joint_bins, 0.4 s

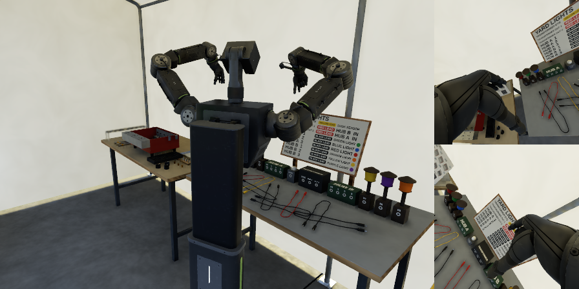R joints 132 32 -102 88 94 -81 55, 557 -118 1410, 0 0 -100, 100 0 0, 61, tips 13 -11 103, 13 89 104, 5 37 63, -9 34 56, -18 33 50. L joints -8 131 34 97 117 -70 29, 481 306 1445, 0 0 -100, -100 0 0, 81, tips 13 10 103, 18 -89 104, 3 -90 105, -11 -90 102, -24 -88 86. Torso joints 870. Base. Camera -997 -491 1570, 84 46 -28, 48 -88 0

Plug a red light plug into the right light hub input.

129 129 128 130 128 128 129 193 128 128 128 128 128 128 128 128 128 128 128 128 128 128 128 130 128 128 130 128 127 129 255 128 128 128 128 128 128 128 128 128 128 128 128 128 128 128 128 191 185 128
